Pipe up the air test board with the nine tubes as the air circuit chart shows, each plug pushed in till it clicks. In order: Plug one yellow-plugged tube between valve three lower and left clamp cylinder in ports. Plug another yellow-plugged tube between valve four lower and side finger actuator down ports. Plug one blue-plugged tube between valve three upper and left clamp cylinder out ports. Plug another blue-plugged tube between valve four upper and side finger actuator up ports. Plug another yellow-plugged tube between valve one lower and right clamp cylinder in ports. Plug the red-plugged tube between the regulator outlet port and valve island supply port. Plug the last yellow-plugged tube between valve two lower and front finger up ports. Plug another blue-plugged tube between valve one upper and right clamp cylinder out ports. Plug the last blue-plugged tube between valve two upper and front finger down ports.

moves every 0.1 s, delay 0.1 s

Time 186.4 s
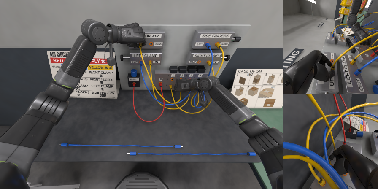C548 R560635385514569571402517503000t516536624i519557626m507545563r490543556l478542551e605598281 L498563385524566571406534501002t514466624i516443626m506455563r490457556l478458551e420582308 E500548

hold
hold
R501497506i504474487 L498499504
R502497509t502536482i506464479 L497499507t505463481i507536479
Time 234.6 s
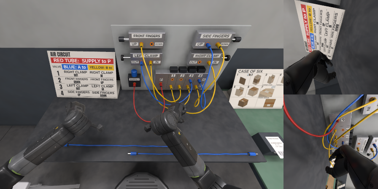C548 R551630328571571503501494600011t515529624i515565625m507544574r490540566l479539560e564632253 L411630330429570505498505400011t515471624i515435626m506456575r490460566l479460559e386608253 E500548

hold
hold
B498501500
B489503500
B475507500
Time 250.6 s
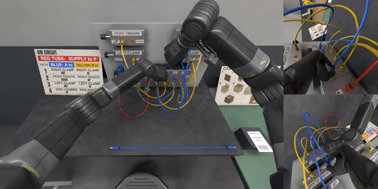C548 R542571366548557567423564500002t514534624i517559626m507545563r490543556l478542550e596560305 L525619388490575565401486501003t514466624i516441626m507455562r490457555l478458550e448586309 E500548

L498500503507501500500
L498499503507501500500t501485495i503515494m500500501
L497499503505501500500t501483494i503518493
Lt501480493i504520492
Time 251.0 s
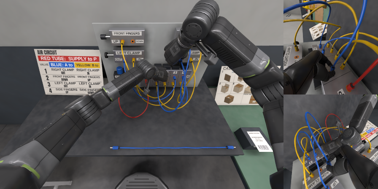C548 R542571366548557567423564500002t514534624i517559626m507545563r490543556l478542550e596560305 L525619390491570571401486502003t514466624i516442626m507455562r490457555l478458550e447588309 E500548

Lt501477491i504522490
Lt502475490i504525489
Lt503472488i503527487
hold
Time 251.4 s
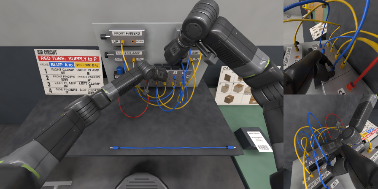C548 R542571366548557567423564500002t514534624i517559626m507545563r490543556l478542550e596560305 L525619391491569572401486502002t513466624i516442625m507455563r490457555l478458550e446588309 E500548

hold
L498498504t504468485i506531484l500500501
L497498507t506460479i508538477
L497497507t506459477i508539475
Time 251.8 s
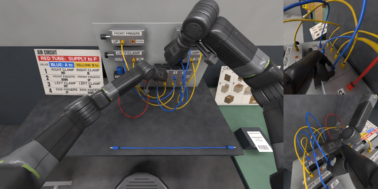C548 R542571366548557567423564500002t514534624i517559626m507545563r490543556l478542550e596560305 L525620391491569572401486502002t513465624i516442626m507455563r490457555l478458550e447588309 E500548

hold
Lt506460478i508540475l501500500
hold
hold
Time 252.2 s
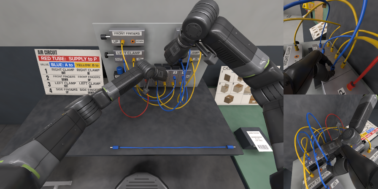C548 R542571366548557567423564500002t514534624i517559626m507545563r490543556l478542550e596560306 L524619392491569572401486502001t514464624i517442626m507455563r490457556l478458551e447588310 E500548

L497498508
L497498510
L497498511
L497498511
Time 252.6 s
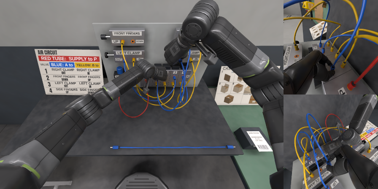C548 R542571366548557567423564500002t514534624i517559626m507545563r490543556l478542550e596560306 L524619393491569572401486502001t514464624i517442626m507455563r490457556l478458551e448587310 E500548

L496498510
L496498511t506460478
hold
hold
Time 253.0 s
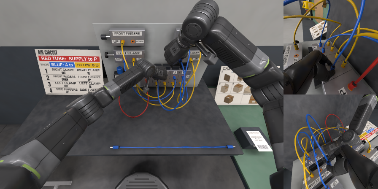C548 R542571367548557567423564500002t514534624i517559626m507545563r490543556l478542550e596560307 L525619394492570571401486502001t516464624i517442626m507455563r490457556l478458551e449586311 E500548

hold
hold
L497498504
L499499498
L499499496
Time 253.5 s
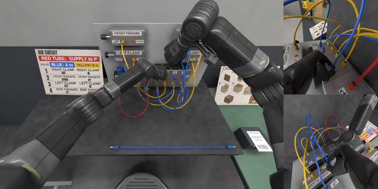C548 R542571366548557567423564500002t514534624i517559626m507545563r490543556l478542550e596560306 L525619394491569572401486502001t516464624i517441626m507455563r490457556l478458551e449586311 E500548

L499498496
L499498496
Lt506464481i507538478
Lt506467484i507535481m500500499
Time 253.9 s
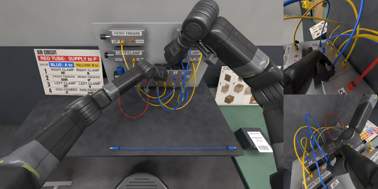C549 R542571366548557567423564500002t514534624i517559626m507545563r490543556l478542550e596560305 L525619392491569572401486502001t514464624i516441626m507455563r490457556l478458551e447588309 E500548

Lt507464481i508538478
Lt508460478i509541475
hold
Lt507465482i508536480
Lt503485495i503517494
Lt500501500i500499500
Lt500501500
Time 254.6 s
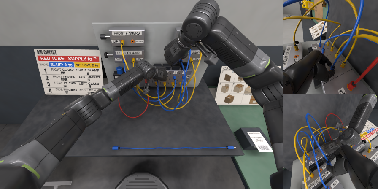C549 R542571366548557567423564500002t514534624i517559626m507545563r490543556l478542550e596560305 L524620392491569572401486502001t513464624i516441626m507455562r490457556l478458551e447588308 E500548

Lt500501500i500498500
Rt501513496 Lt501502499i500499499
Lt501504499i500497499m500500501
Lt501508500i499493499m500500504r500501502l500500503
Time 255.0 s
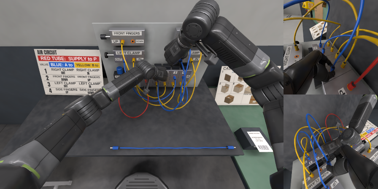C548 R542571366548557567423564500002t514535624i517559626m507545563r490543556l478542550e596560305 L525619392491569572401486502005t513467624i516438626m507455562r490457556l478458551e447588309 E500548

Lt501506501i499494500m500503506r500502506l501502505
Li500497500m500500506r500501504l501503505
L499498499m500500503r500501506l501502505
L500491494i500501500m500500502r500501505l500500503
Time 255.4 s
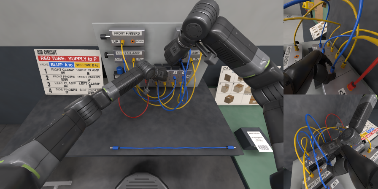C548 R542571366548557567423564500002t513535624i517559626m507545563r490543556l478542550e596560305 L525619392491569572401486502014t515474624i515432625m507457568r490459560l479460555e447588309 E500548

L501482488t500499500m500500502r500501505l500500502
L502476485r500500502l500500502
L502476485m500500502r500500501
L501483489m499500502r500500501
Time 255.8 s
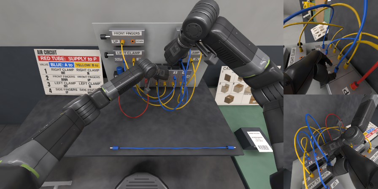C548 R542571366548557567423564500002t513535624i517559626m507545563r490543556l478542550e596560305 L526614388491569572401486502014t515473624i515433625m507456570r490460565l478461559e445587309 E500548

Lm499500502
Lm500500502
Lm500500502
Lm500500502
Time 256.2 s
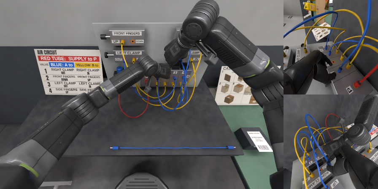C548 R542571366548557567423564500002t513535624i517559626m507545563r490543556l478542550e596560305 L526610386491569572401486502013t515473624i515433625m506457572r490460566l478461560e445586310 E500548

hold
hold
L500498498
hold
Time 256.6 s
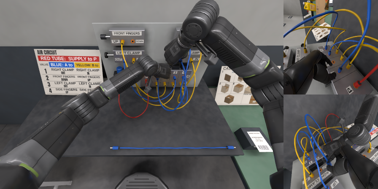C548 R542571366548557567423564500002t513535624i517559626m507545563r490543556l478542550e596560305 L526610386491569572401486502013t515473624i515433625m506457574r490460566l478461560e445586310 E500548

hold
hold
hold
hold
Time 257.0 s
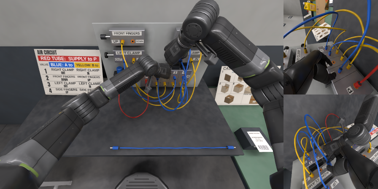C548 R542571366548557567423564500002t513535624i517559626m507545563r490543556l478542550e596560305 L526610386491569572401486502013t515473624i515433625m506457574r490460566l478461560e445586310 E500548

hold
hold
Rt503513496
hold
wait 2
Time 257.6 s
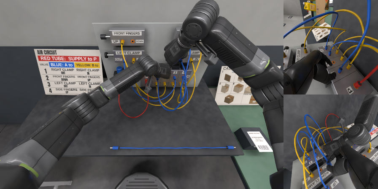C548 R542571366548557567423564500002t513535624i517559626m507545563r490543556l478542550e596560305 L526610386491569572401486502013t515473624i515433625m506457574r490460566l478461560e445586310 E500548

hold
hold
hold
hold
hold
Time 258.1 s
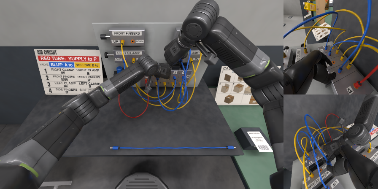C548 R542571366548557567423564500002t513535624i517559626m507545563r490543556l478542550e596560305 L526610386491569572401486502013t515473624i515433625m506457574r490460566l478461560e445586310 E500548

hold
hold
hold
hold
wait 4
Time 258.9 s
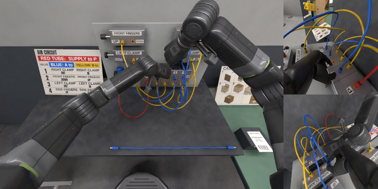C548 R542571366548557567423564500002t513535624i517559626m507545563r490543556l478542550e596560305 L526610386491569572401486502013t515473624i515433625m506457574r490460566l478461560e445586310 E500548

hold
hold
Rt504513496
hold
hold
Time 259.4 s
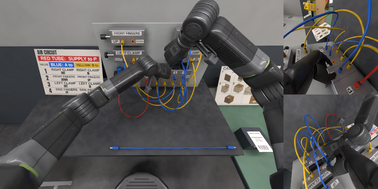C548 R542571366548557567423564500002t514534624i517559626m507545563r490543556l478542550e596560305 L526610386491569572401486502013t515473624i515433625m506457574r490460566l478461560e445586310 E500548

hold
hold
hold
hold
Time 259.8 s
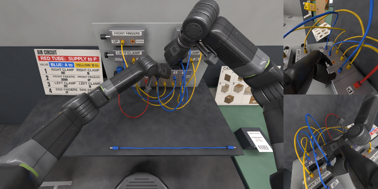C548 R542571366548557567423564500003t515534624i517559626m507545563r490543556l478542550e596560305 L526610386491569572401486502013t515473624i515433625m506457574r490460566l478461560e445586310 E500548

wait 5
Rt501513496
hold
L499498498
L495496483500499500500
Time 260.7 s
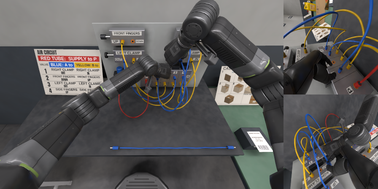C548 R542571366548557567423564500002t514534624i517559626m507545563r490543556l478542550e596560305 L526610386491569572401486502013t515473624i515433625m506457574r490460566l478461560e445586310 E500548

L488493462500497499500
L482490448501495499500
L479487447501493499500
L478486450501490499500
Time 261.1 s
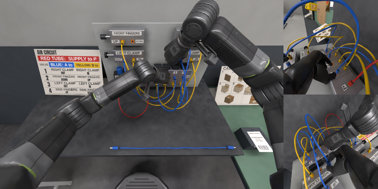C548 R542571366548557567423564500002t514534624i517559626m507545563r490543556l478542550e596560305 L522607371489568572401487497013t515473624i515433625m506457574r490460566l478461560e437591307 E500548

L476485452500487499500
R500503501500500495500 L473486456500484499500
R499508502499500488500 L471487461501482499500
R499512503499500483500 L470491466501481499500
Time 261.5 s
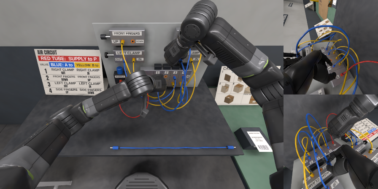C548 R542572366550555567426568500002t514534624i517559626m507545563r490543556l478542550e596560306 L511601352477568570403489479013t515473624i515433625m506457574r490460566l478461560e430596303 E500548

R499513504499499482500 L470494470501480499500
R500515505499499482500 L470498474502479498500
R502515505499499482500 L472501477502479498500e498507495
R504515507500500482500 L473505480501479499500
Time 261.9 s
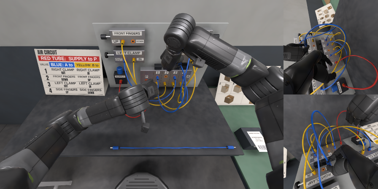C548 R543577369562542566446584498002t514534624i517559626m507545563r490543556l478542550e590559309 L499600341461567563412493453013t515473624i515433625m506457574r490460566l478461560e429600300 E500548

R506515510500499483500 L474507483501480499500
R506513510499499486500 L478507486501483499500
R505508507499500490500 L483506490501487499500
R504505506500500494500 L488504492501490500500
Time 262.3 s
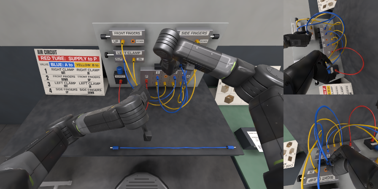C548 R546583373569528567465594496002t514534624i517559626m507545563r490543556l478542550e586558311 L489602334448567553426496433013t515473624i515433625m506457574r490460566l478461560e428603298 E500548

R504505505500500495500 L493503493502492499500e514524481
R505506506500500495500 L491504493501491499500e531549455
R507507509500499494500 L482510490500487499500e528548450
R510507514500499494500 L475514488501482500500e518535456
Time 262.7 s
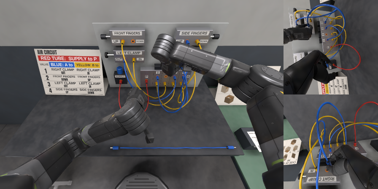C548 R548585376571523567473596496002t514534624i517559626m507545563r490543556l478542550e584559311 L485605331443568546435498424013t515473624i515433625m506457574r490460566l478461560e433613289 E500548

R510507517499500495500 L474516488503480500500e510524464
R509505517500500497500 L475518488502480499500e508521465
R509504516 L476519488502480498500e508518464
R509503514 L477519488502480498500e511517461
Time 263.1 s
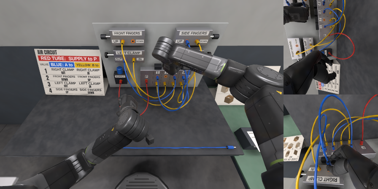C548 R552588383572518567479598496002t514534624i517559626m507545563r490543556l478542550e583559312 L474612326434569531458501409013t515473624i515433625m506457574r490460566l478461560e439625273 E500548

R506501509 L478519489502480499500e514515460
L477520489502480499500e511512464
L478520489502481498500e511509466
L479520490502482498500e509507471
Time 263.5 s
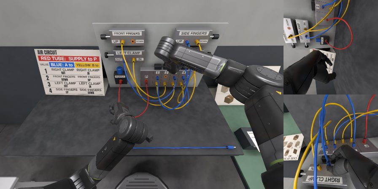C548 R554589386572518567479598496002t514534624i517559626m507545563r490543556l478542550e582559312 L465620322430570513485504401013t515473624i515433625m506457574r490460566l478461560e443631257 E500548

R499498499500500499500 L486513493502488499500
hold
hold
hold
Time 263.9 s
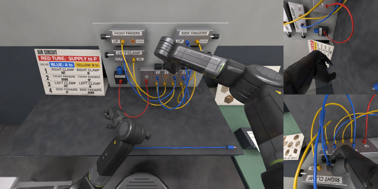C548 R554589386572518567480598496002t514534624i517559626m507545563r490543556l478542550e582559312 L460625319430571505499506400013t515473624i515433625m506457574r490460566l478461560e445633249 E500548

hold
hold
R500501502505500500500
R501502506509499500500
R501502507508499500500
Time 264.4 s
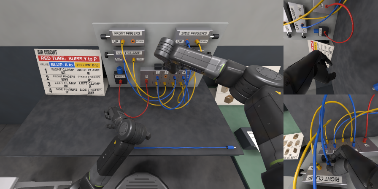C548 R555589387572515567480598500002t514534624i517559626m507545563r490543556l478542550e583560312 L460625319429571505499506400013t515473624i515433625m506457574r490460566l478461560e445633250 E500548

R501500506
R500499506501499500500
R499498505500497500500
R499498504500496500500
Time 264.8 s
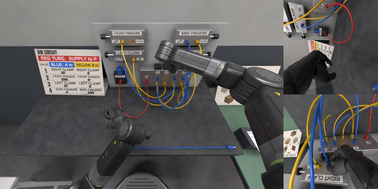C548 R555590390571512569479598505002t514534624i517559626m507545563r490543556l478542550e583561312 L460624319429571505499506400013t515473624i515433625m506457574r490460566l478461560e445633250 E500548

R500498505501497500500t502516494i502484494
R501498504501498500500t501519493i502481493l501500501
Rt502521492i503479491
Rt502524491i504476490
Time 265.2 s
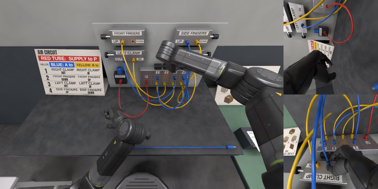C548 R555590392569511572479598505002t514535624i516559626m507545563r490543556l478542551e584561312 L460624319429571505499506400013t515473624i515433625m506457574r490460566l478461560e445633250 E500548

Rt503526490i504474488
Rt503527489i502473487
hold
Rt504529487i505471485
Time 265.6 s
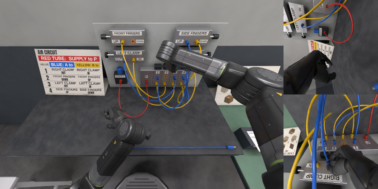C548 R555589392569511572479598505001t514535624i517558626m507545563r490543556l478542551e584561312 L460624319429571505499506400013t515473624i515433625m506457574r490460566l478461560e445633250 E500548

R499498504t506539479i507461477
R498496507t507540478i508460476
Ri508460475
R499497506
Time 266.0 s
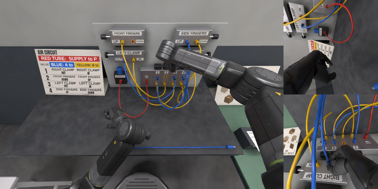C548 R555589393569511572479598504001t514536624i517559626m507545563r490543556l478542551e583560312 L460624320429571505499506400013t515473624i515433625m506457574r490460566l478461560e445633250 E500548

hold
hold
R499497507
R499497510
R499497512
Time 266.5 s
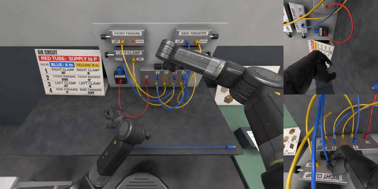C548 R555589393569512572479598504000t514537624i517559626m507545563r490543556l478542551e583560313 L460624320429571505499506400013t515473624i515433625m506457574r490460566l478461560e445633250 E500548

R500497512
R499497510
R499497511
R499497512 L499501503499500500500
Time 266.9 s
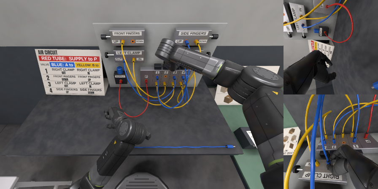C548 R555589395569512571479598504000t515537624i517559626m507545563r490543556l478542551e581560314 L460624320429571505499506400013t515473624i515433625m506457574r490460566l478461560e445633251 E500548

hold
hold
L499500503
hold
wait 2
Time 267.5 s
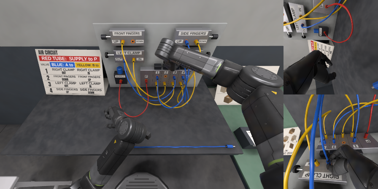C548 R554589396569512571479598504000t516537624i517559626m507545563r490543556l478542551e581560314 L460624320429571505499506400013t515473624i515433625m506457574r490460566l478461560e445633252 E500548

R500498504
R499499497
R499499496
R498499496
Rt507539478
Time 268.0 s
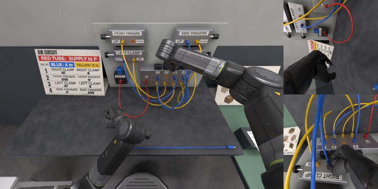C548 R555589393569511572479598504000t514537624i517559626m507545563r490543556l478542551e583560312 L460624319429571504499505400013t515473624i515433625m506457574r490460566l478461560e445633250 E500548

hold
hold
hold
Rt506531485i506467483
Rt502511496i502488496
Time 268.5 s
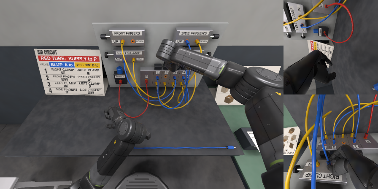C548 R555589393569511572479598505000t514537624i516559626m507545563r490543556l478542551e583560311 L460624319429571504499505400013t515473624i515433625m506457574r490460566l478461560e445633249 E500548

Rt500499500i500501500
Rt500499500i500501500
Rt500499500i499502500
Rt500499500i499502500
Rt501494499i500505499m500500502r500499501l500499501
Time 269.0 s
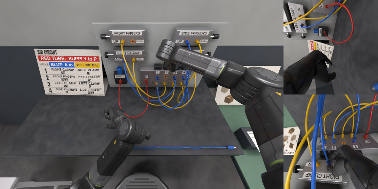C548 R555589392568511572479598505004t513534624i516562626m507545563r490543556l478542551e583560311 L460624319429571505499506400013t515473624i515433625m506457574r490460566l478461560e445633250 E500548

Rt501492500i499506499m500501504r500497503l500500503
Rt501494500i499504499m500499506r500498506l500499504
Rt501497501i499501500m499498508r500499504l501498506
R498498498m499498505r500500503
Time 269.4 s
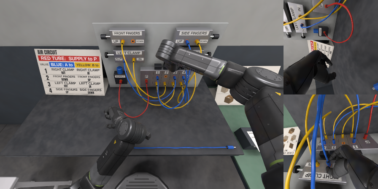C548 R555589392568511572479598505014t514527624i515568625m507545566r490540559l478542554e583560312 L460625319429571504499505400013t515473624i515433625m506457574r490460566l478461560e445633250 E500548

R491496493m500500502r500500502l500499502
R482495487m500500502r500500502l500500502
R477494484r500500502
R477494485m500500502r500500502
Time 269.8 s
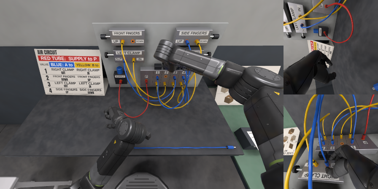C548 R551588390568511572479598505014t515527624i515567625m506543571r490540563l478540558e582560312 L460624319429571504499505400013t515473624i515433625m506457574r490460566l478461560e445633250 E500548

R486495490m500501502r500500502l500499501
R494497495r500500502
hold
hold
